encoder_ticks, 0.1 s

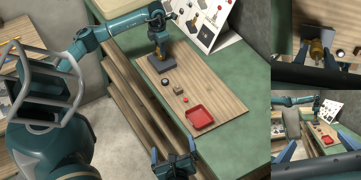R joints 20 29 15 129 -79 85 -43, 379 -160 1111, 29 94 -20, 93 -22 30, 110. L joints 74 48 -58 63 -109 103 13, 555 420 949, 0 0 -100, 6 -100 0, 41. Torso joints 368. Base. Camera 131 -912 2277, 14 65 -75, 94 -33 -11
2278,2381,2219,3521,1152,3012,1563,110,2895,2600,1391,2764,810,3223,2194,41,368,0,0,2048

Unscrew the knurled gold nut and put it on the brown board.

2278,2381,2219,3520,1152,3012,1563,110,2907,2605,1365,2768,825,3214,1869,41,368,0,0,2048
